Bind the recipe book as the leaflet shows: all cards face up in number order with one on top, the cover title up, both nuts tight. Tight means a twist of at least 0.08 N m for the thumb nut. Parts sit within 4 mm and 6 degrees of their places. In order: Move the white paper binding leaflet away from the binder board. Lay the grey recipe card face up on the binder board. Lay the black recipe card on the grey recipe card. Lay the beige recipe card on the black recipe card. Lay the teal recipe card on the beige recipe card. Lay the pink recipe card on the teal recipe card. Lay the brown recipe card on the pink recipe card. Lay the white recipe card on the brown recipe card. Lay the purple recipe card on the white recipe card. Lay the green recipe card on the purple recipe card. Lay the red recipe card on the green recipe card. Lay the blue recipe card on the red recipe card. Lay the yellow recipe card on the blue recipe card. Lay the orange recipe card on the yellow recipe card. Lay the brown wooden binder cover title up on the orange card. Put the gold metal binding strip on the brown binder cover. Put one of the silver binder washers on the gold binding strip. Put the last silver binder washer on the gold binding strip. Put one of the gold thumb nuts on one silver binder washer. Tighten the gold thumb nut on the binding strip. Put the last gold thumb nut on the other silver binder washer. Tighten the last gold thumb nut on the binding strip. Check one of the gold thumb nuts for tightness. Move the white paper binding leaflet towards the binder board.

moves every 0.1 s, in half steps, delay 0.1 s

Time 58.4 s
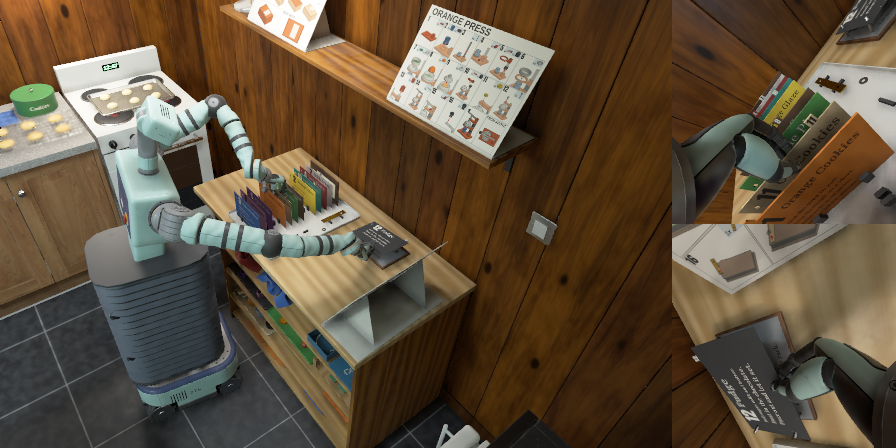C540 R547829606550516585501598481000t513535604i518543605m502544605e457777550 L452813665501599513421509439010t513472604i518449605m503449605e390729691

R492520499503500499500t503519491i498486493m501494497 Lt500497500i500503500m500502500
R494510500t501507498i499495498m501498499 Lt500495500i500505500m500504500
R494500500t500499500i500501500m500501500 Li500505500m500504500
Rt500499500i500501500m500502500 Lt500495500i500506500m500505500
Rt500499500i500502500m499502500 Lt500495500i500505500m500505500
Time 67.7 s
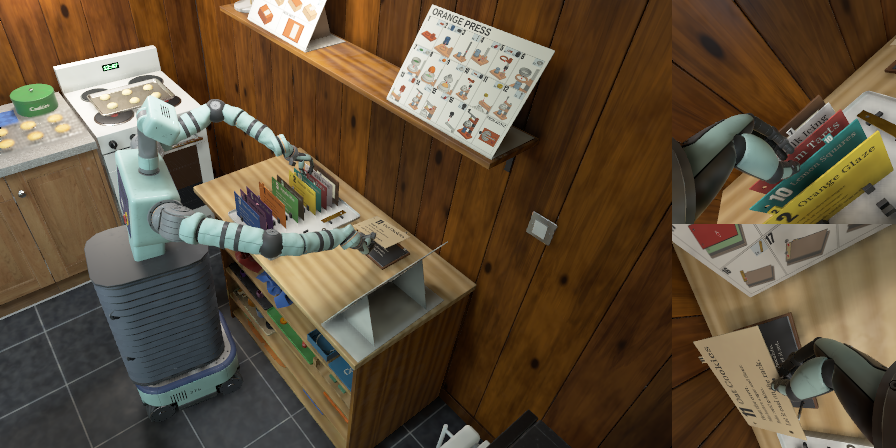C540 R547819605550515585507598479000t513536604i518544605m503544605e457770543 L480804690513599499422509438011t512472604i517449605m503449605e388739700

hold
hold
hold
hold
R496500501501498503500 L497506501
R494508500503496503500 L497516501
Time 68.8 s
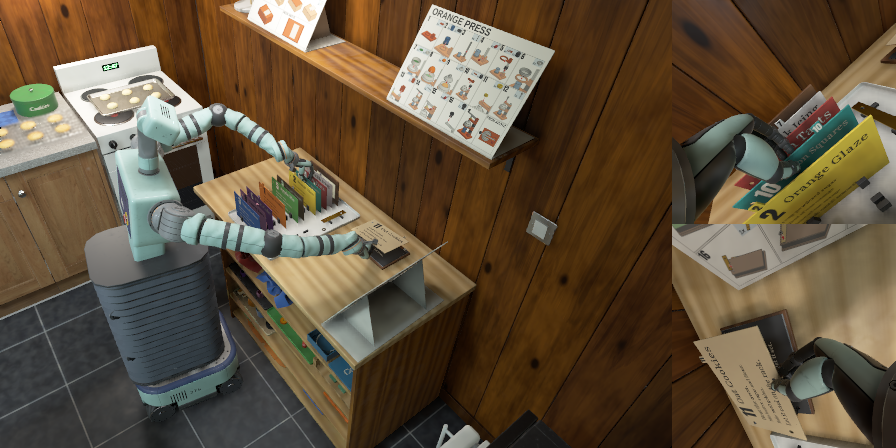C540 R547826606546515588503598482000t513536604i518544605m503544605e457777550 L480812690512599498422508438011t512472604i517449605m503449605e389743699

R494504500
hold
hold
hold
hold
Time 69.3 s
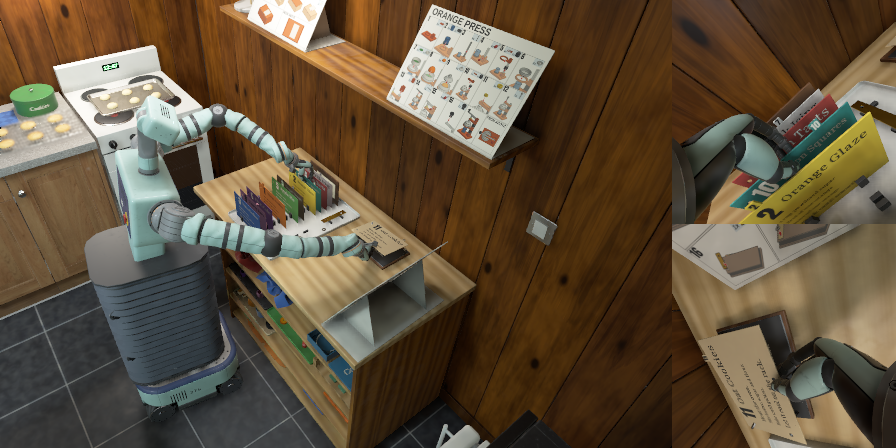C540 R547828606546515588503598482000t513536604i518544605m501543605e456779552 L480813690512599498422508438011t512472604i517449605m503449605e389744699

hold
hold
hold
R492494499
R490494498
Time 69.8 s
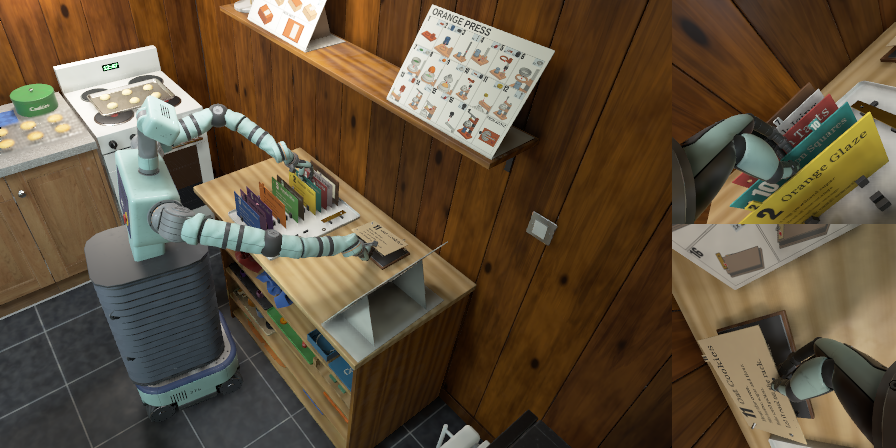C540 R547828606546515588503598482000t513536604i518544605m501543605e456779552 L480813690512599498422508438011t512472604i517449605m503449605e389744699

hold
Ri498483491m503489493
hold
R493492502
R494484500t502525486i499483492m500491495
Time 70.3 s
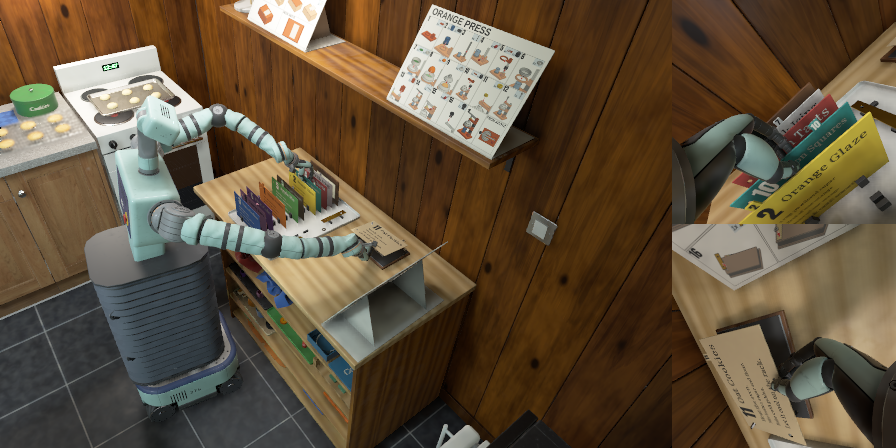C540 R547828606546515588503598482000t513536604i517545605m504543604e456778551 L480813690512599498422508438011t512472604i517449605m503449605e389744699

R494476500
R494472500
R494474500m502490494
R494482500
hold
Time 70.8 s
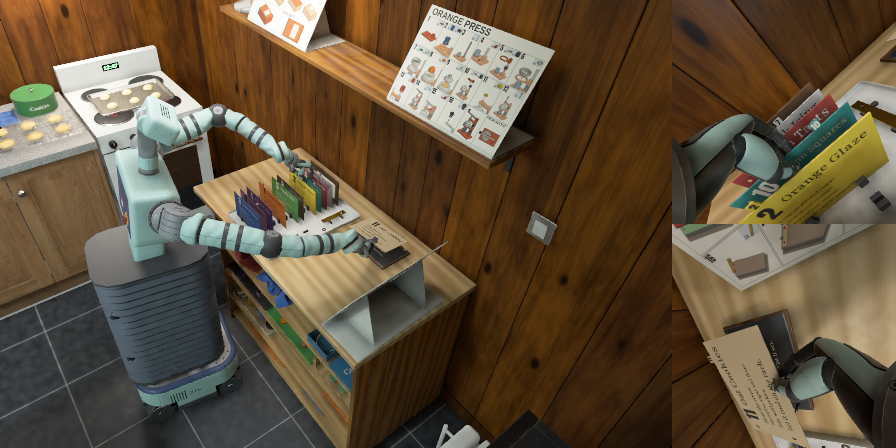C540 R547823606546515588503598482000t513536603i517545605m503544604e457775548 L480813690512599498422508438011t512472604i517449605m503449605e389744699

Ri499483491m500491495
Rm499492496
R494494500
hold
hold
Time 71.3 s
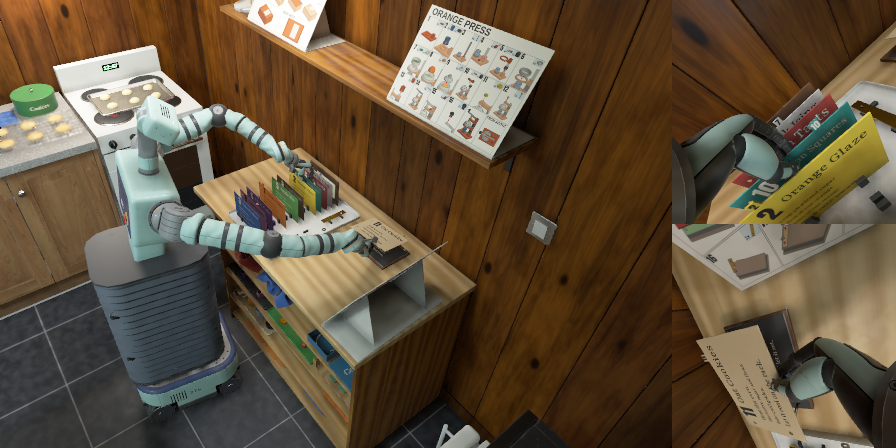C540 R547823606546515588503598482000t513535604i518544605m504544605e457775547 L480813690512599498422508438011t512472604i517449605m503449605e389744699

hold
hold
R495500502499500496500
R495508502500500494500
R494514500499500496500
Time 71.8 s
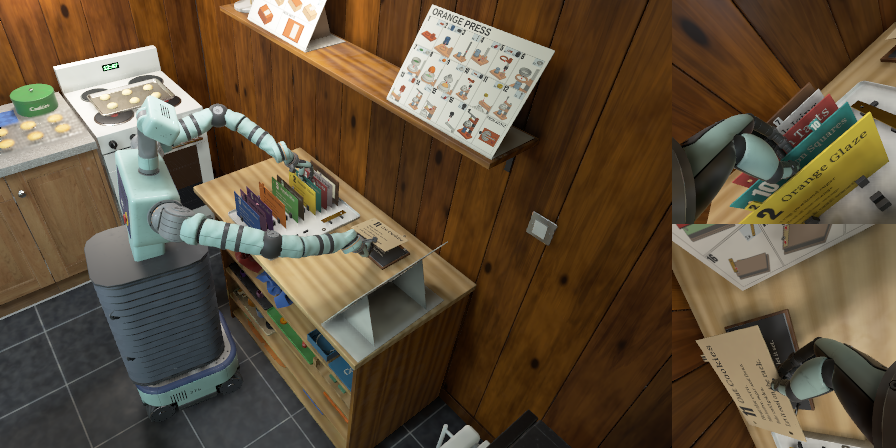C540 R547823606546514588504598482000t513535604i518544605m504544605e457775547 L480813690512599498422508438011t512472604i517449605m503449605e389744699

R494516500499498496500
R496512501
R496506501
R494502500
hold
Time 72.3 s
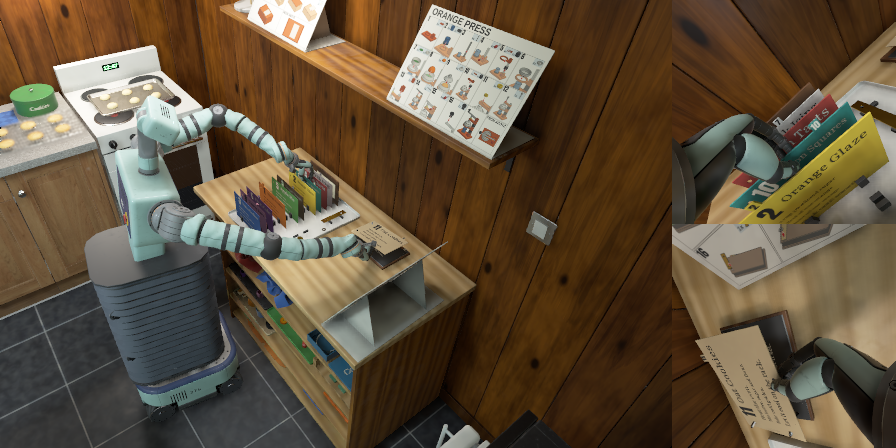C540 R547828606545513588507598482000t513535604i518544605m504544605e456779549 L480813690512599498422508438011t512472604i517449605m503449605e389744699

hold
hold
hold
R494504500
R494514500502500501500
